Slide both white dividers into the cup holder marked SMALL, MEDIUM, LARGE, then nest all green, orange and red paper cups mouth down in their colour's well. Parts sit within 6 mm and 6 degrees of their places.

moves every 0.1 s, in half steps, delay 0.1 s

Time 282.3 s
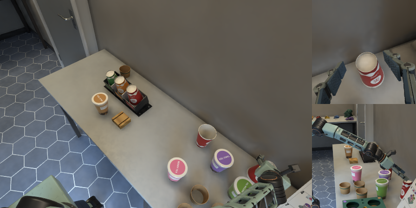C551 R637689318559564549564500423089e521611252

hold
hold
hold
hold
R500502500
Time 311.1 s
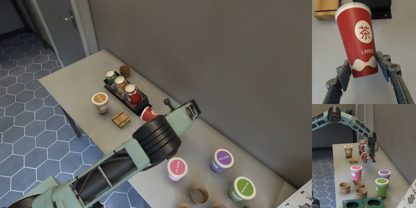C551 R517703385469590532552488584058e500587301

R467414521498494462500
R462416525498494462506
R460418525496496463500
R457420528495496462500
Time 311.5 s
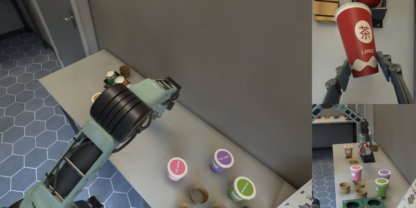C551 R510684390495595530543475587058e478568303

R454422528495494462500
R454428528495494462500
R454430531495496462490
R453436529495496462500
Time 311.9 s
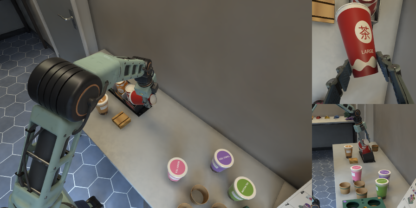C551 R500667396522594527531468589056e457559305

R453438529493496461515
R454442531493496461500
R455446532492496462500e431506523
R455452529492496462491
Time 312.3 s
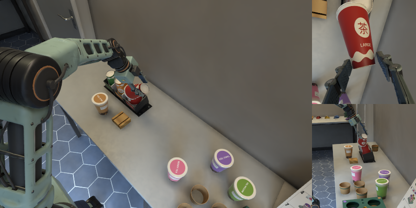C551 R490654403547585524518465592071e440557309

R501502499501500501500
hold
hold
hold
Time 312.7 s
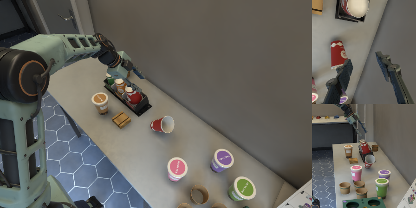C551 R490653403550584523517464592057e440557308

hold
hold
hold
hold
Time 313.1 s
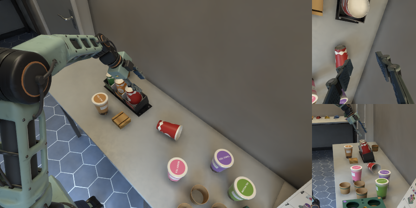C551 R490653403549584523517464592057e440557308

hold
hold
hold
hold
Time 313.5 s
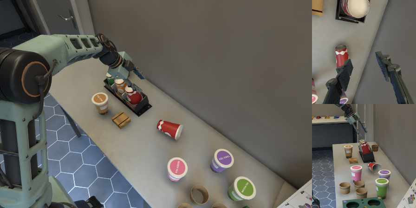C551 R489653403549584523517464592057e440557308

hold
hold
hold
hold
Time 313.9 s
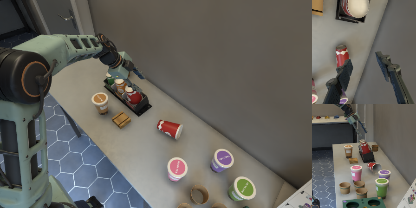C551 R489653403549584523517464592057e440557308

hold
R503496500494504500500
R508498497492506500505
R522524491486510500500
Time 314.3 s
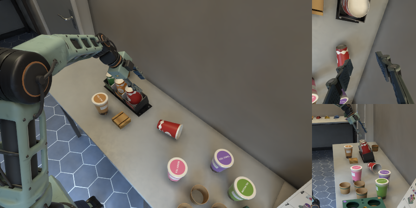C551 R490652403550584522518466592057e441558309

R538552484480516500513
R549572483479516499500
R551582482480516498513
R548584479483514498500
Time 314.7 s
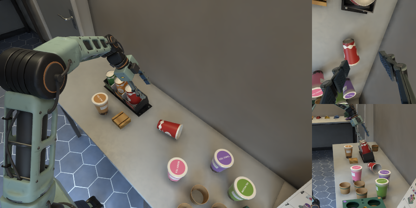C551 R498664400551586503529480594073e445568322

R546586481484512499510
R546586481483512498500
R545586482484514496500
R542586482484514496500
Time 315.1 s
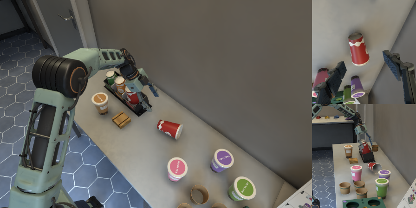C551 R507680396551585488537491592087e449578330

R538578484484512496500
R528560488487508496500
R515542493491506497500
R507520496
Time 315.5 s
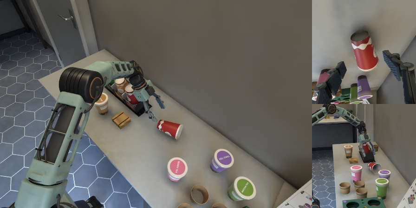C551 R515697392551581473545501589087e453595340

hold
hold
hold
hold
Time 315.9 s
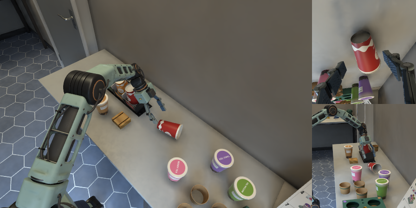C551 R516700392552581471547502588087e454598341

hold
R504518498
R510540496
R517564491
R521576490
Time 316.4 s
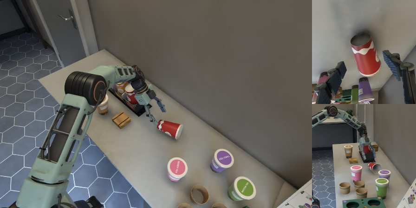C551 R517704391552581472547501588087e455600342

R520570491
R515558493
R511538494
R506520497501500499469
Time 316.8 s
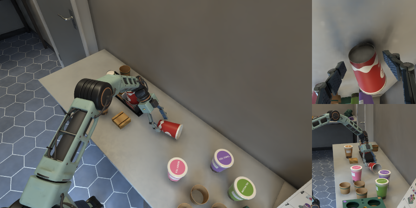C551 R521720389552581471547502588087e458610344

R503510497
R500506500
hold
R500500500
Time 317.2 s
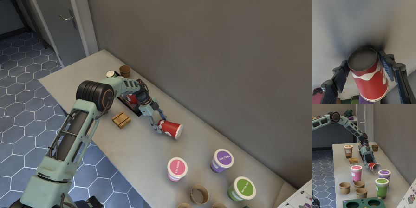C551 R522722388552580471547501588064e458611345

hold
hold
R500490500
R499474499501500501500
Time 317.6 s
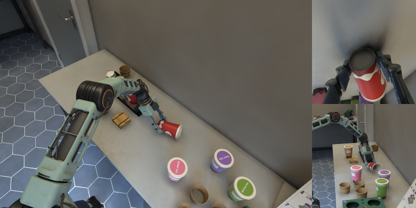C551 R522722388552581471547501588058e458611345

R494454500511506505500
R490438504524512509500
R485430507531514513500
R478432509531512513500
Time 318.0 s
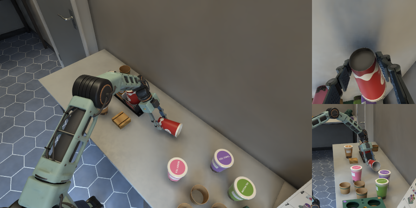C551 R520711389547586479552492585057e459595338

R473436513531514513500
R469438515531514513500
R469438515531514513500
R466438515531514513500
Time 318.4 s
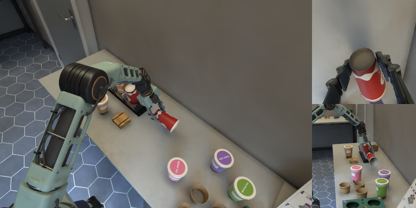C551 R515698392538592495560479577057e459582330

R464440518531514513500
R461442518531514513500
R459442519531512513500
R459444519531512513500
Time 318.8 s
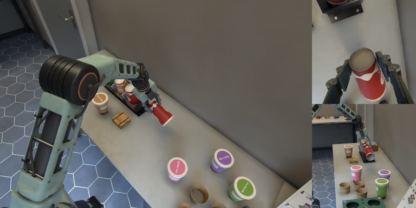C551 R506683396529594518571466562057e457566316

R461448518531514513500
R461448518531514513500
R458448521531512513500
R458450521531512513500
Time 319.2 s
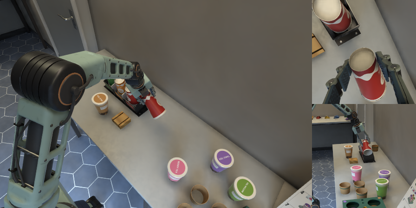C551 R497672400524590538580460545057e454558305

R458454521531514513500
R458454521533514512500
R459456519533512512500
R462460519531512513500
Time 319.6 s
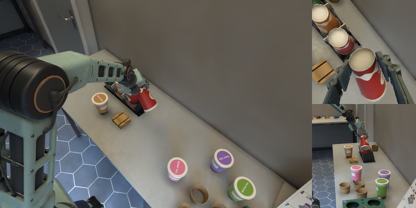C551 R488661405521580557587459526057e450553297

R464462521531514513500
R461466521531512513500
R461468521533512512500
R468472519533514512500
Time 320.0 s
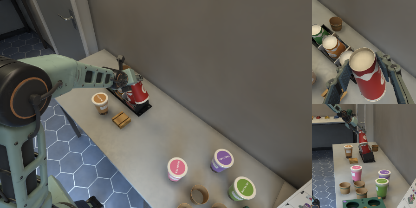C551 R480653410520566572593464507057e446551294

R468476519533512512500
R471480516533512512500
R473488516531514513500
R476494516531514513500
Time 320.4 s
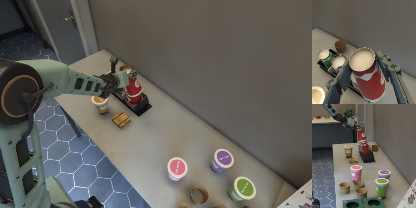C551 R473648414523548585596473489057e444551296

R485504516533512512500
R490512513531512511500
R496518510523510508500
R500520506513504504500
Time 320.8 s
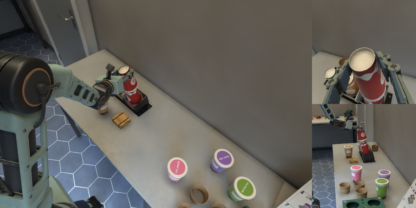C551 R470650417528530591596485475057e446556305

R503514503506502503500
hold
hold
hold
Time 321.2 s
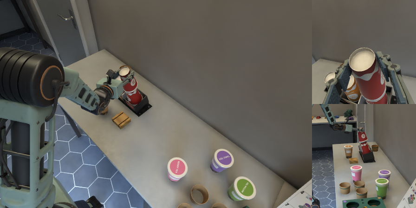C551 R470652417529527592595488473057e447558308

R503520506500502500500
R506544511500506500500
R509570517499506501500
R513586518501506501500
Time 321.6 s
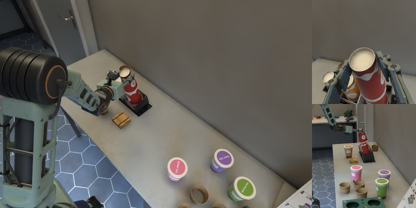C551 R471658419532527591595488471057e448563315

R517594517e530572573
R516592515500500500505
R513574512
R509552508
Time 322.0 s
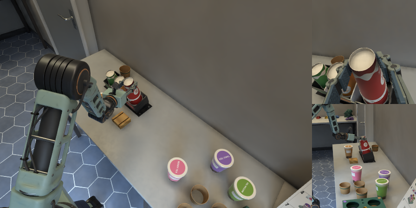C551 R474678423533527590594489469062e453578329

R504530504
R504516501
R501510501
R501508501499500501513
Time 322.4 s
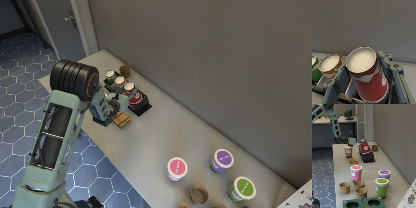C551 R475684424533526591594489469063e454582332

hold
R501502501
R500500500
hold
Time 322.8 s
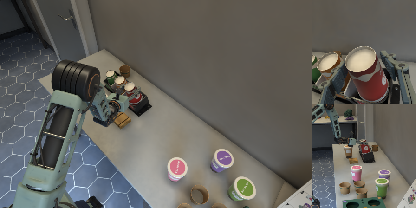C551 R476685424533527590594489469076e455582332

hold
hold
R494486492
R490470482
R485452472499502504500
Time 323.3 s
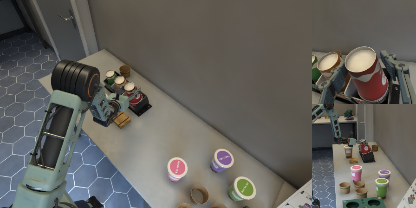C551 R475683423533527590594489469076e454579330

R485446469496506507500
R490458479492514514500
R496480490489522523503
R499492499489524526503
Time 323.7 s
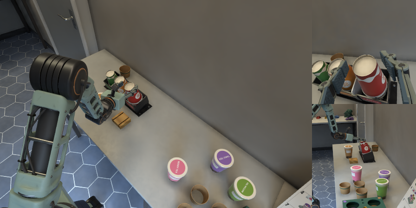C551 R472674417536532588593494464076e451570322

R500492500488524524494
R500492500486524526500
R499492501486524526493
R500492503486524526500
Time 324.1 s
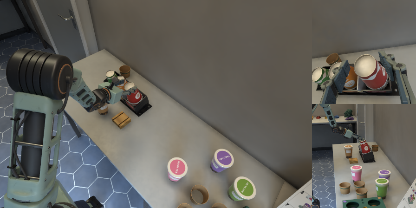C551 R472672417544549575583509446069e445563316

R500492503486524526495
R501492501488526527500
R499494501488526527495
R500496503488524524500
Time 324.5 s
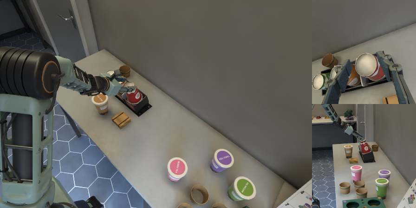C551 R472670418546564561569518430059e441561314

R500496503488524524496
R501496501486524526500
R501498501488524527500
R500498503488524527497
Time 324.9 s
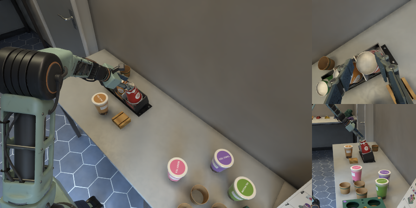C551 R472668419542578547551523417052e446563315

R499500501486524526500
R499500501486524526500
R500500503488522527500
R500502503488524527500
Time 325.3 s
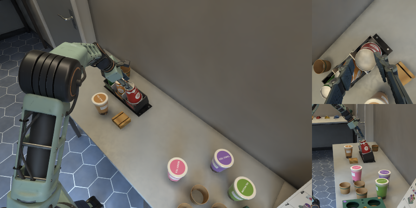C551 R472668419533589532530522407049e454568319

R500506503488524524500
R502512504491520521500
R503518503493514516500
R504518504497508509500e524524512
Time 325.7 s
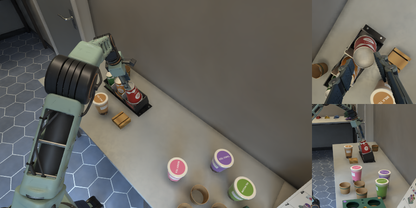C551 R473670420520596520511518402049e460574323

R502516504e521516507
R503510500500500500500
R500502500
hold
